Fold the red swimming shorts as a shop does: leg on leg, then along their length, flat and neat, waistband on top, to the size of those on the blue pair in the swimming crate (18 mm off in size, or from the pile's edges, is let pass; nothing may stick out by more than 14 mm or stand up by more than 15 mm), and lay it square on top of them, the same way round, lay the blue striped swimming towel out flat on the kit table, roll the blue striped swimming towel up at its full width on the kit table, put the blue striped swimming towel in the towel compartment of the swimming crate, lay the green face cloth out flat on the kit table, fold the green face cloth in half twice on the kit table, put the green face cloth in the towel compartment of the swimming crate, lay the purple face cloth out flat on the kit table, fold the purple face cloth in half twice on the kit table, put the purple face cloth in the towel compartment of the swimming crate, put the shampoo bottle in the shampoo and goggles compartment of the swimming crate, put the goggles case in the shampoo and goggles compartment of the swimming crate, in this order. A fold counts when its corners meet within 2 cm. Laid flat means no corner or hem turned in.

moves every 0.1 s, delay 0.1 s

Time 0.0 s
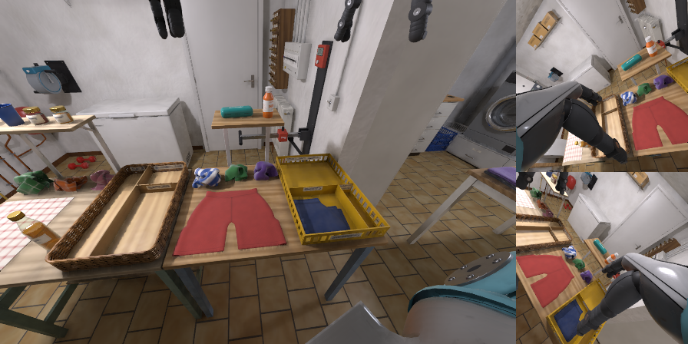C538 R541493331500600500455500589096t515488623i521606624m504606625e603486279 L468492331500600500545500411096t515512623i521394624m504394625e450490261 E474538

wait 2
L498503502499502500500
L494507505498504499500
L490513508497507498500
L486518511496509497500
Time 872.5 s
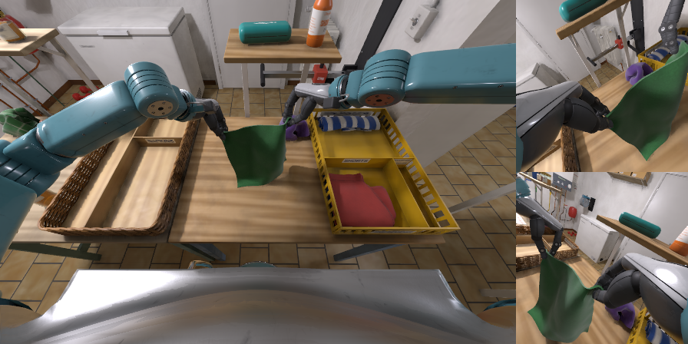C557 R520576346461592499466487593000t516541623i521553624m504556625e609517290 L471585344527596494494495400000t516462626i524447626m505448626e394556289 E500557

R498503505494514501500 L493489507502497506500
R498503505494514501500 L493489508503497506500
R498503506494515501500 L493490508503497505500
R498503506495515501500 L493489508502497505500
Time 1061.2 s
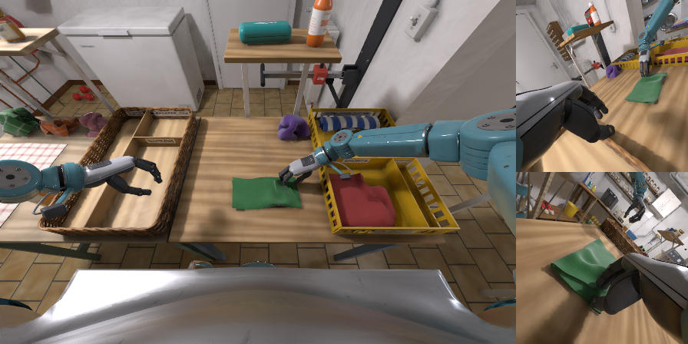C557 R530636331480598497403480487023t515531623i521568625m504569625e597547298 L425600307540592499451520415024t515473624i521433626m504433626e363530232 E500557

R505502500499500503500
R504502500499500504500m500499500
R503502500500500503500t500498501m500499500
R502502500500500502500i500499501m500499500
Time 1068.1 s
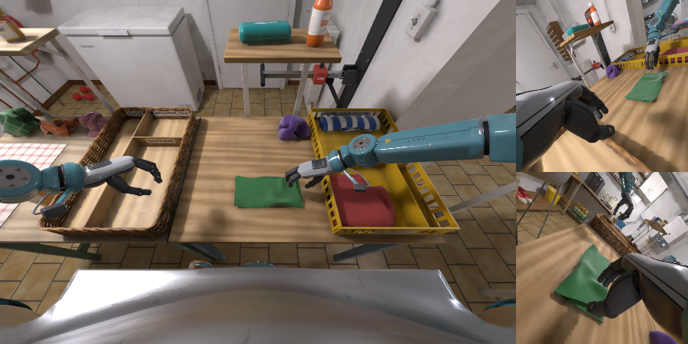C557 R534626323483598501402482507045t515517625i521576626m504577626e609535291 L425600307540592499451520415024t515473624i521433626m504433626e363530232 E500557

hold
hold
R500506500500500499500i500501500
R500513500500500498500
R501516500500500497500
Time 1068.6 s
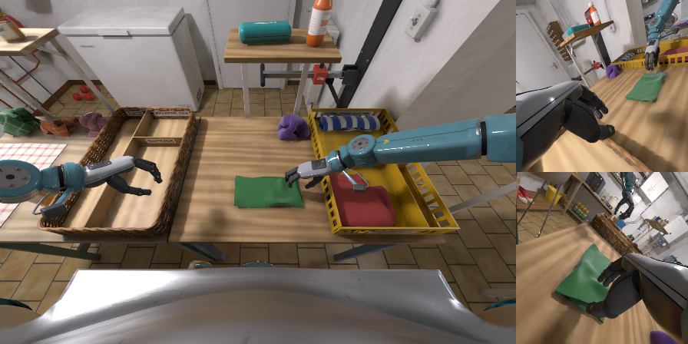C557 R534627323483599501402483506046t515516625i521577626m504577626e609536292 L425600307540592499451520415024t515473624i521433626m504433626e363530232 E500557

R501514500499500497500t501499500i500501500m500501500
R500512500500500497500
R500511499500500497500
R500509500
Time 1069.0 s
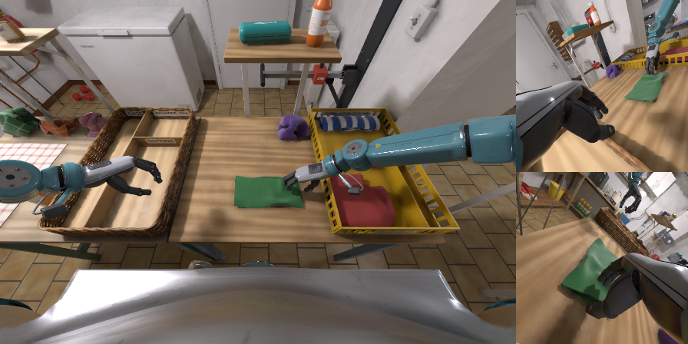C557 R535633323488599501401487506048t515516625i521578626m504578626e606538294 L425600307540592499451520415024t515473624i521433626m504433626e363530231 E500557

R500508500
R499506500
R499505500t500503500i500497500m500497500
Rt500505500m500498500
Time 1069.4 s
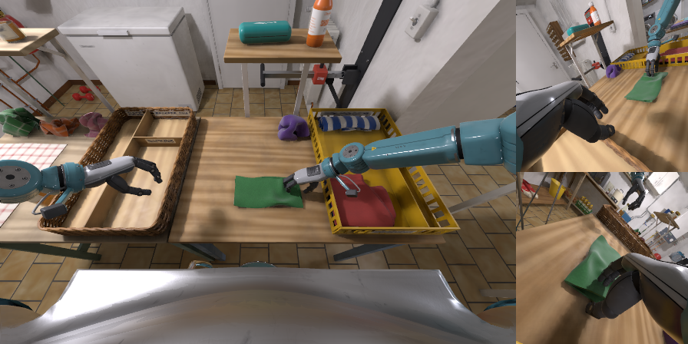C557 R534636323489599501401488507048t515515625i521578626m504578625e604540294 L425600307540592499451520415024t515473624i521433626m504433626e363530231 E500557

R499503500500500501500t500510498i500494499m500497499
R498503500500500502500t501515498i500492499m500496499
R498503500500500502500i500493499m500496499
R497502500500500502500t501512498i500492499m500495500
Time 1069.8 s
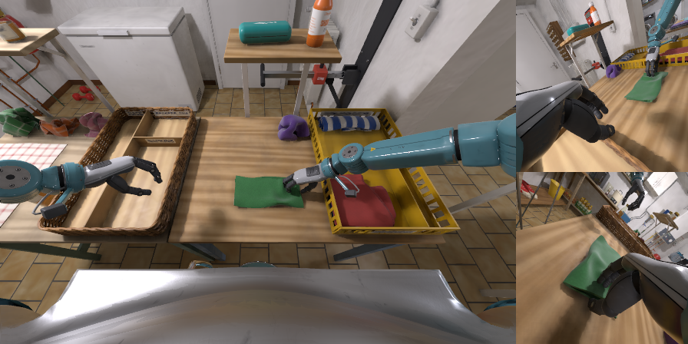C557 R534636323487599501401487506030t516527623i521571625m504573624e605542294 L425600307540592499451520415024t515473624i521433626m504433626e363530232 E500557

R497501500500500502500t500510498i500492499m500494500
R496501500500500502500t500509498i500492499m500495500
R496501500500500502500t500507498i500493498m500495499
R497501500500500502500t500506499i500494499m500496500
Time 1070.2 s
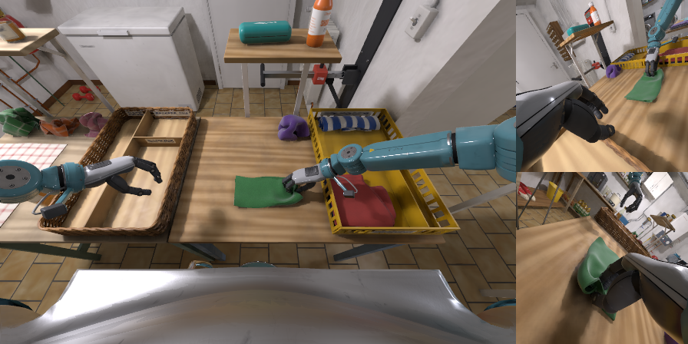C557 R532636323484599501401484506015t517536621i521564624m504567624e605543294 L425600307540592499451520415024t515473624i521433626m504433626e363530232 E500557

R498501500500500502500i500495499m500496500
R498501500500500502500t500504499i500495499
R499501500500500502500t500505499i500495499m500496500
Ri500495499
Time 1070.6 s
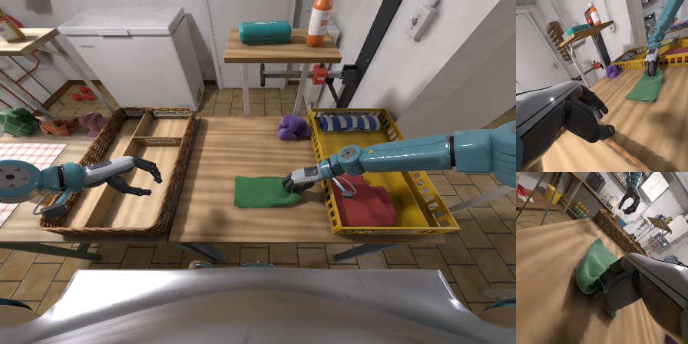C557 R531636323481598501402481506006t517539621i521559623m504563624e605546293 L425600307540592499451520415024t515473624i521433626m504433626e363530232 E500557

Rt500505499m500497500
Rt500506498i500495499m500497499
hold
Rt500504499i500496499
Rt500502500i499497500m500499500
Rm500498500
R500501500t500507498i499494499m500497500
R499501500t500508498i500494498m500496500
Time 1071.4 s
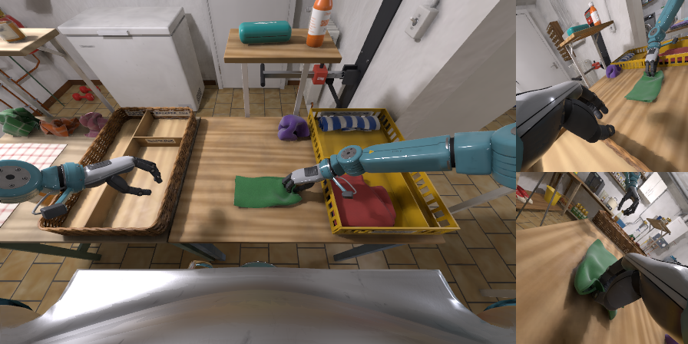C557 R531636323480598501402480506004t516540622i520557624m504560624e605546293 L425600307540592499451520415024t515473624i521433626m504433626e363530232 E500557

R498502500t501509497i500493497m500496499
Rm500496499
Rt501509497i500493498
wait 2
Ri499492497m500497499
hold
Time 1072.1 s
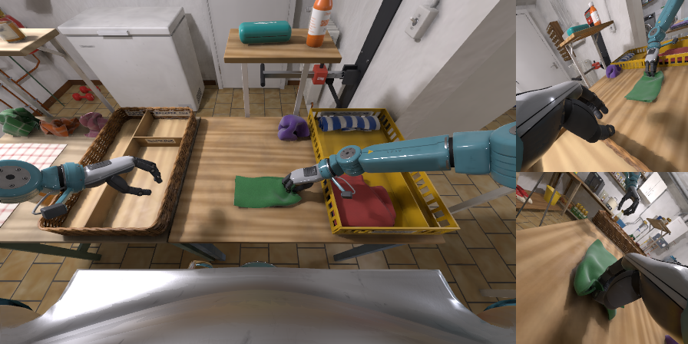C557 R530636323480598501402480506002t516540622i520557624m504557624e605546293 L425600307540592499451520415024t515473624i521433626m504433626e363530232 E500557

R500501500
R500500500
R500498500
R499495500t501510496
R498491500
R497488500t501510497
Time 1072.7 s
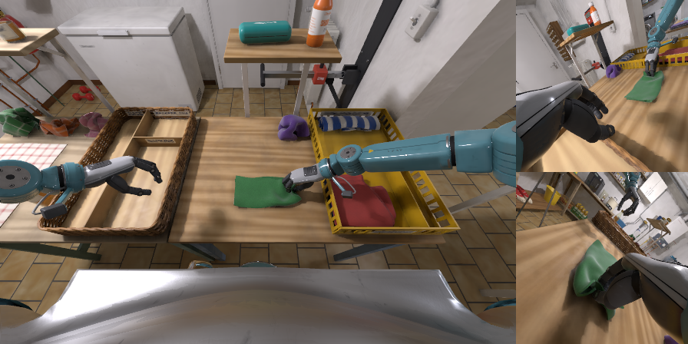C557 R530635323481598501402481506001t516541622i520557624m504556624e605545293 L425600307540592499451520415024t515473624i521433626m504433626e363530231 E500557

R497487501
R496489500
R496490500
R498494500i500491497
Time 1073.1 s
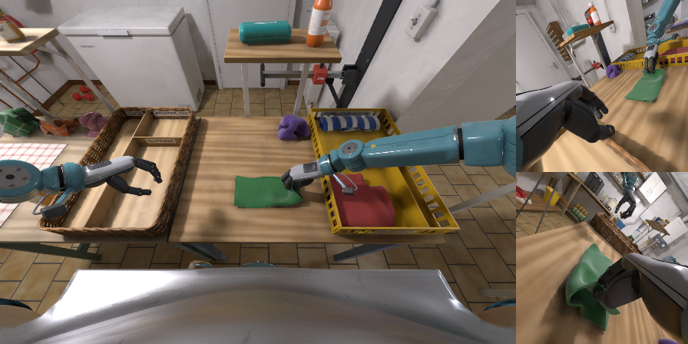C557 R528630323481598501402481506000t516542623i520557624m504556623e605540294 L425600307540592499451520415024t515473624i521433626m504433626e363530231 E500557

Rm500498499
R500500500t501510496
hold
hold
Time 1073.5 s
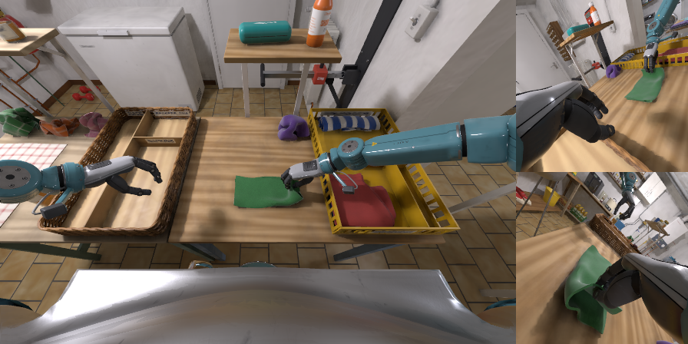C557 R528629323481598501402481506000t516541623i521557625m504556623e605539294 L425600307540592499451520415024t515473624i521433626m504433626e363530231 E500557

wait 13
R503502500
R507504501500500501500
R508505501500499501500
R507505500500499501500
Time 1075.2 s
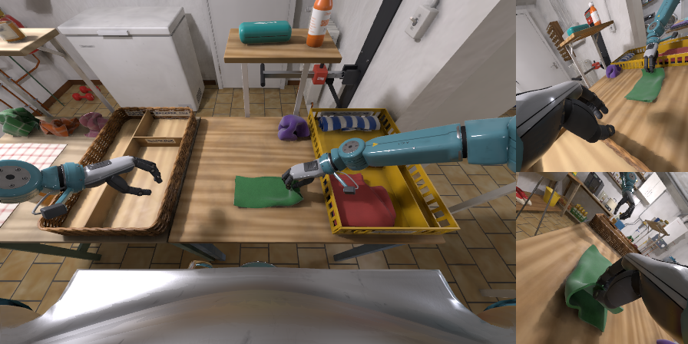C557 R530630323480598501402480506000t515542623i521556624m504555623e607541293 L425600307540592499451520415024t515473624i521433626m504433626e363530231 E500557

R505505500500499501500
R505506500500499501500
R504507501501498501500
R503507500
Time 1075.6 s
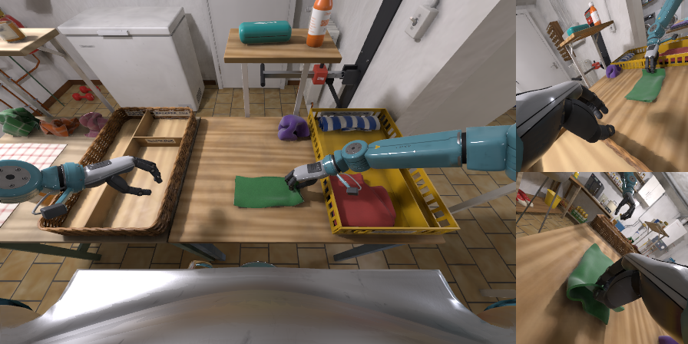C557 R532632323479598501402479505000t515542623i521556624m504555623e607543292 L425600307540592499451520415024t515473624i521433626m504433626e363530231 E500557

R502507500500499501500
R501507500
R501505500
Rt502509497m500498500
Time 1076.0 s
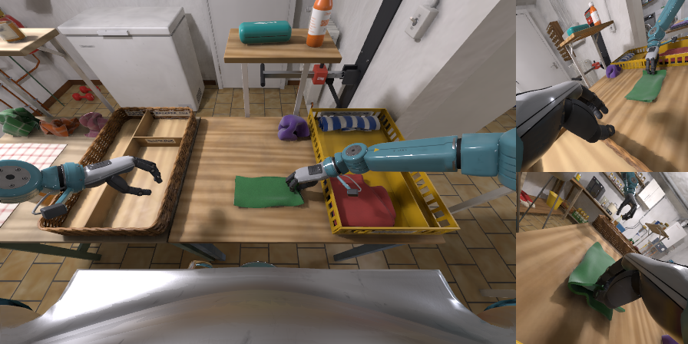C557 R533635323477597501403477503000t515542623i521556624m504555623e607546291 L425600307540592499451520415024t515473624i521433626m504433626e363530232 E500557

R501500500500500499500t502508497i500493498
R502500500500500498500t502507498m500499500
R503500500500500498500t501504499i500496499m501500500
R504500499500500497500t500497501i499501500m500503501
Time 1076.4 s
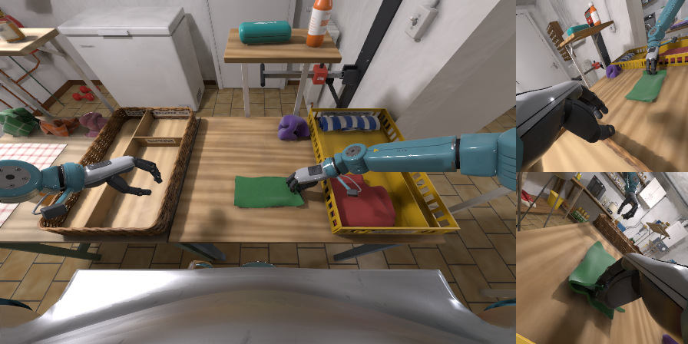C557 R533635323479598501402479503000t515541623i521556625m504555624e607546291 L425600307540592499451520415024t515473624i521433626m504433626e363530232 E500557

R504500499500501497500t500489501i500508500m500508501
R505500500500500496500t500492501i500504500m500504501
R506500500499500496500t500489501i500508501m500507501
R505500500499500496500t500496500i500503500m500502500
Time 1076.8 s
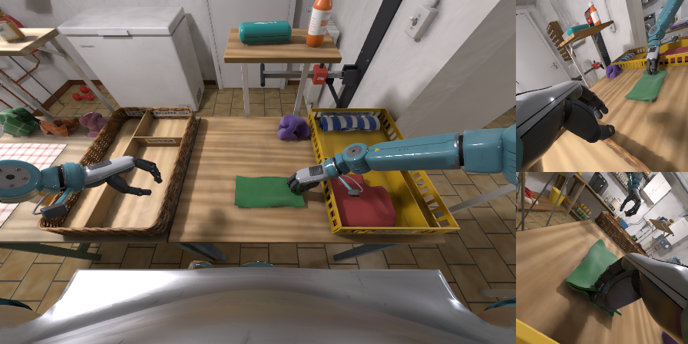C557 R535635323483599501401483503013t515534624i521561625m504561625e607543292 L425600307540592499451520415024t515473624i521433626m504433626e363530232 E500557

R504500500500500496500t500492500i500507500m500507500
R502499500500500496500t500498500i500501500m500502500
R500496500500499496500t500494500i500506500m500507500
R497491500500499497500t500498500i500502500m500503500
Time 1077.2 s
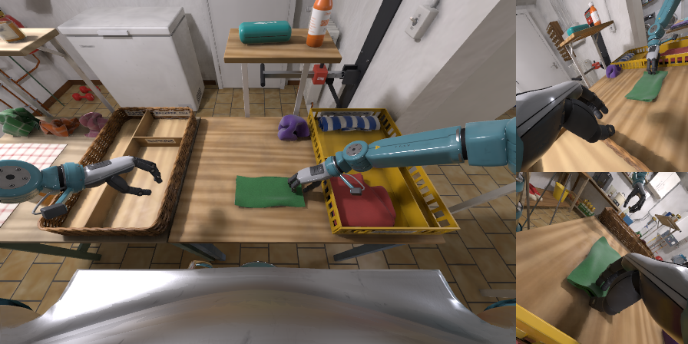C557 R537635323489599500401489503026t515526624i521567625m504567625e605538294 L425600307540592499451520415024t515473624i521433626m504433626e363530232 E500557

R495486500500499497500t500493500i500507500m500507500
R494484499500498497500t500497500i500502500m500502500
R495485499500498497500t500493500i500507500m500506500
R496488500500498497500t500489500i500510500m500510500
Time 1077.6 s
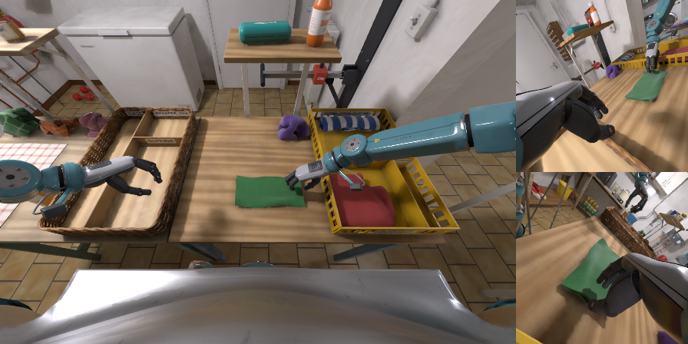C557 R535629323494600501400494501037t515521624i521572625m504573625e602531297 L425600307540592499451520415024t515473624i521433626m504433626e363530232 E500557

R498493500t500488500i500511500m500511500
R499498500499500499500
hold
hold
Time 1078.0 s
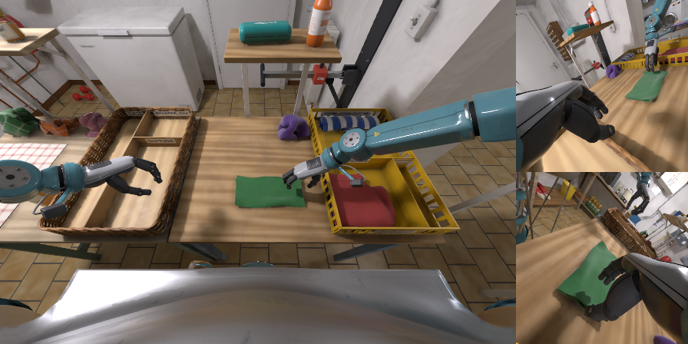C557 R535627322496600500400496500058t515510624i521583625m504584625e601528298 L425600307540592499451520415024t515473624i521433626m504433626e363530232 E500557

Ri500501500
hold
R497500500t501498500i500502500m500502500
R481500501t501496500i500504500m500504500
R464501501500500499500t500498500i500502500m500502500
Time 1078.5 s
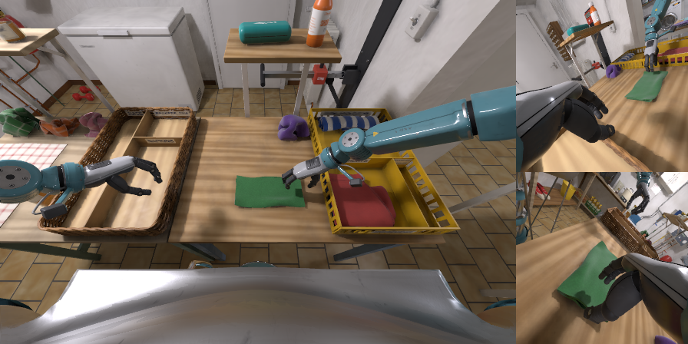C557 R533627323496600500400496500063t515508624i521585625m504585625e600528298 L425600307540592499451520415024t515473624i521433626m504433626e363530232 E500557

R458501501t500494500i500506500m500506500
R462501501t500498500i500502500m500502500
R468502501501500499500t500493500i500507500m500507500
R474503501t500498500i500502500m500502500
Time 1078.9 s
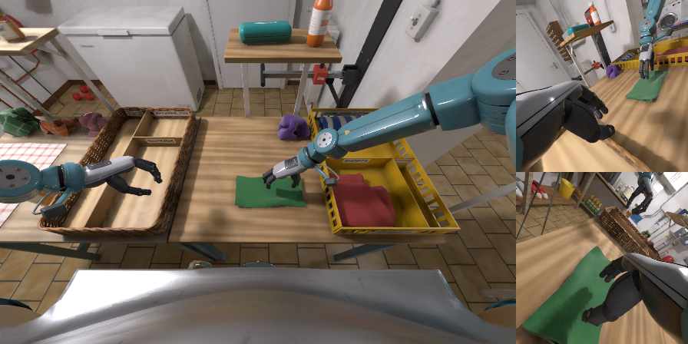C557 R517627323498600500400498500072t515503624i521590625m504590625e587527304 L425600307540592499451520415024t515473624i521433626m504433626e363530231 E500557

R481504501t500493500i500507500m500507500
R487506500500500500500t500493500i500507500m500507500
R492512499
R496516500
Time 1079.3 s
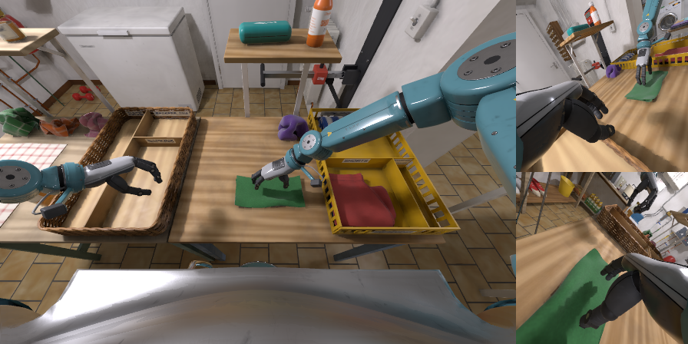C557 R510630323499600500400499500089t515495624i522599625m504598626e579528307 L425600307540592499451520415024t515473624i521433626m504433626e363530231 E500557

R499515500
R500510500
R500506500
R500503500
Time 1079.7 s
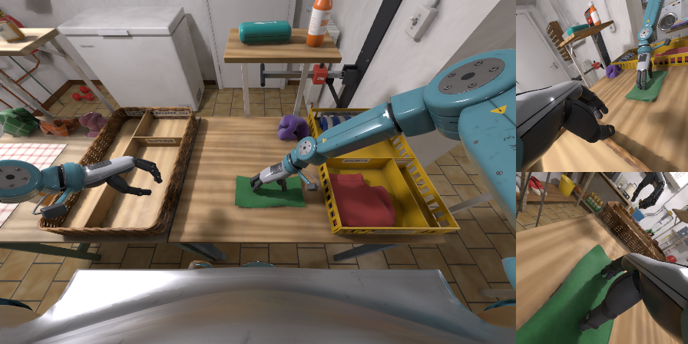C557 R509635323499600500400499500092t515493624i522600625m504600626e577533308 L425600307540592499451520415024t515473624i521433626m504433626e363530231 E500557

R500502500
Rm500501500
R501502499500504500500i499500500
R502502497500508500500
R503501495500510500500
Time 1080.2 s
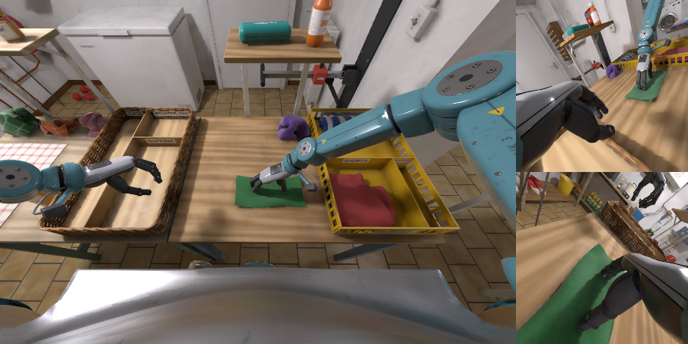C557 R509636323499600500400498502092t515493624i521600625m504600625e577534308 L425600307540592499451520415024t515473624i521433626m504433626e363530232 E500557

R504501493499511499500
R504502491499511499500
R504502490500510500500t502500501
R505501490500510500500m501500500
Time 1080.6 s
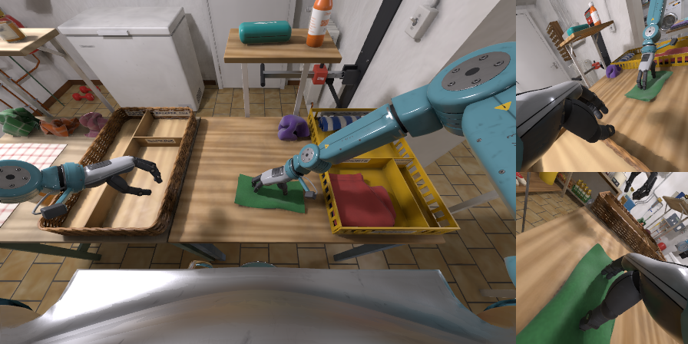C557 R510636321499600500401499517092t514494624i521600625m504601625e577531308 L425600307540592499451520415024t515473624i521433626m504433626e363530232 E500557

R505501490500510500500
R504502490499511500500t502499500
R504502490499511500500t501503501i500496501m500498500
R505502490500511500500t501508501i500493501m500496500
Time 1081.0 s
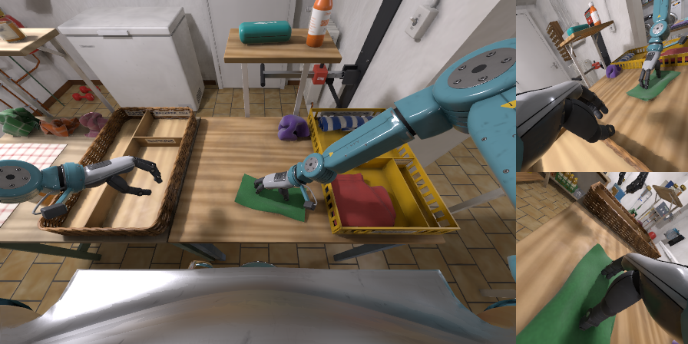C557 R512635317499600501405499531092t514494625i521600625m504601625e578530308 L425600307540592499451520415024t515473624i521433626m504433626e363530232 E500557

R505502490500511500500t501510502i500492502e508505498
R505502490499511500500t502509501i500494501m500496500e513510496
R504502491499511500500t502504500i500497500e515513495
R504502492500511500500t502498499i500500499m500499500e513513495
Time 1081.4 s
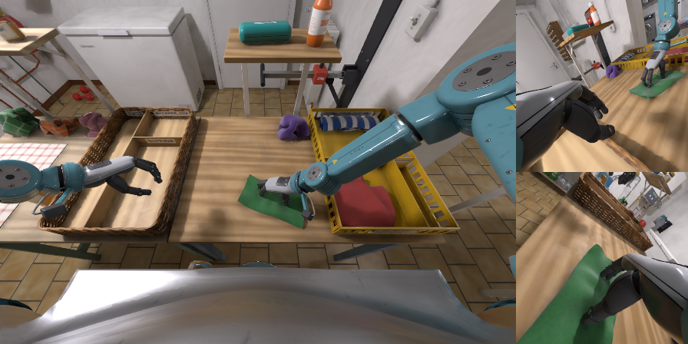C557 R513635313499600501411499546079t513502626i520594627m504598625e581531307 L425600307540592499451520415024t515473624i521433626m504433626e363530232 E500557

R503503494500510500500e510513496
R502502497500507500500m500499500e507510497
R501502498t502497500
hold
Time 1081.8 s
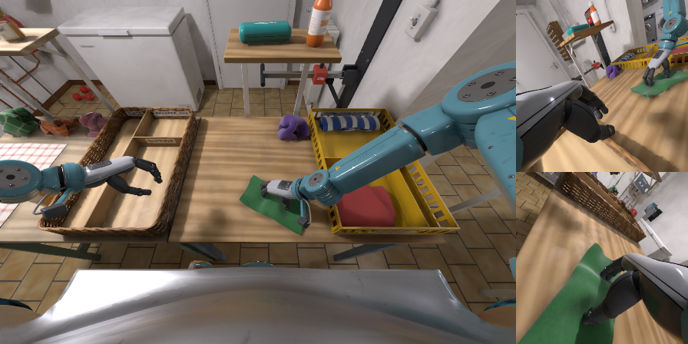C557 R514635311499600501418499557079t513502625i521594626m504597625e585536305 L425600307540592499451520415024t515473624i521433626m504433626e363530232 E500557

Rt502497500
Ri500500499
Rt501498499
Rt501498499i500501500
hold
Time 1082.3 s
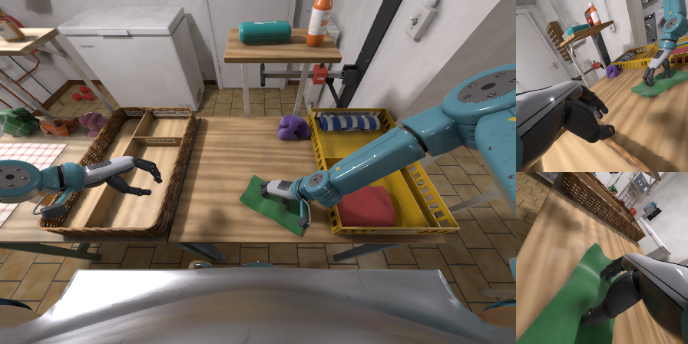C557 R514635311499600501418499557082t514499625i521595625m504597625e586536305 L425600307540592499451520415024t515473624i521433626m504433626e363530231 E500557

R502501496499504500500i500499500e507509496
R503501493499509500500t501499500e513515493
R504502492500511500500t501499500i500501500m499500500e514519492
R505502492500511500500t501497500i500504500m500502500e514520491
